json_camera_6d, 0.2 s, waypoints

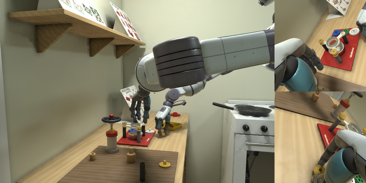R 161 260 1432, 1 99 11, -75 8 -66, 9, tips 22 38 153, 24 79 155, 9 56 79. L 20 134 1137, 1 99 12, 52 10 -85, 49, tips 21 -23 153, 30 -93 155, 6 -93 154. Base. Camera 457, -1 -99 -12
{"right": {"position": [0.161, 0.260, 1.432], "rotation": [0.660, 0.080, -0.747, -0.751, 0.081, -0.655], "gripper": 0.009, "thumb": [0.022, 0.038, 0.153], "index": [0.024, 0.079, 0.155], "middle": [0.009, 0.056, 0.079]}, "left": {"position": [0.020, 0.134, 1.137], "rotation": [0.855, -0.071, 0.514, 0.519, 0.098, -0.849], "gripper": 0.049, "thumb": [0.021, -0.023, 0.153], "index": [0.030, -0.093, 0.155], "middle": [0.006, -0.093, 0.154]}, "base": [0.000, 0.000, 0.000]}

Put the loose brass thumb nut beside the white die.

{"right": {"position": [0.161, 0.264, 1.433], "rotation": [0.660, 0.080, -0.747, -0.751, 0.081, -0.656], "gripper": 0.000, "thumb": [0.024, 0.049, 0.150], "index": [0.025, 0.067, 0.152], "middle": [0.009, 0.056, 0.079]}, "left": {"position": [0.020, 0.134, 1.137], "rotation": [0.855, -0.071, 0.514, 0.519, 0.098, -0.849], "gripper": 0.049, "thumb": [0.022, -0.023, 0.153], "index": [0.030, -0.092, 0.154], "middle": [0.006, -0.092, 0.154]}, "base": [0.000, 0.000, 0.000]}
